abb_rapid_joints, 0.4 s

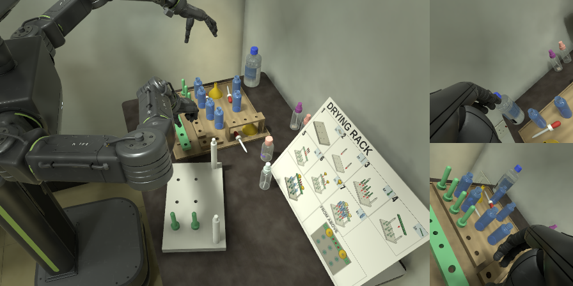R joints 102 30 -107 120 56 -60 75, 469 -2 129, 0 0 -100, 89 46 0, 28, tips 12 19 104, 20 60 105, 5 60 105, -8 34 55, -18 33 50. L joints 100 59 -85 105 70 -69 50, 581 244 264, 10 -9 -99, -99 1 -10, 81, tips 13 10 103, 18 -89 104, 3 -90 105, -11 -90 102, -24 -88 86. Torso joints 629. Base. Camera 383 -762 875, 15 65 -75, 97 -24 -1
T_ROB_R: MoveAbsJ [101.7,30.0,-107.5,119.6,56.3,-60.1,74.8], vmax, fine, tool0;
T_ROB_R: g_MoveTo 28.3;
T_ROB_R: Set_thumb [12.4,18.8,104.5];
T_ROB_R: Set_index [20.1,59.8,105.4];
T_ROB_R: Set_middle [5.4,59.5,105.1];
T_ROB_R: Set_ring [-8.3,34.0,55.2];
T_ROB_R: Set_little [-17.7,32.7,50.2];
T_ROB_L: MoveAbsJ [99.7,59.5,-84.6,105.2,70.0,-68.9,50.3], vmax, fine, tool0;
T_ROB_L: g_MoveTo 80.6;
T_ROB_L: Set_thumb [12.6,10.3,103.3];
T_ROB_L: Set_index [17.7,-89.1,104.2];
T_ROB_L: Set_middle [3.3,-89.6,105.2];
T_ROB_L: Set_ring [-10.5,-90.1,102.1];
T_ROB_L: Set_little [-23.7,-87.9,85.7];
Set_torso [628.8];
Set_base [0.0,0.0,0.0];

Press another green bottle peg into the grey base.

T_ROB_R: MoveAbsJ [98.6,11.9,-105.0,100.7,58.8,-61.1,75.6], vmax, fine, tool0;
T_ROB_R: Set_thumb [12.5,18.4,104.2];
T_ROB_R: Set_index [20.1,59.7,105.2];
T_ROB_R: Set_middle [5.4,59.7,105.1];
T_ROB_R: Set_ring [-8.3,33.9,54.4];
T_ROB_R: Set_little [-17.5,32.7,50.3];
T_ROB_L: MoveAbsJ [99.4,59.6,-84.7,105.4,69.7,-68.5,50.5], vmax, fine, tool0;
Set_torso [632.3];
Set_base [0.0,-0.1,0.0];
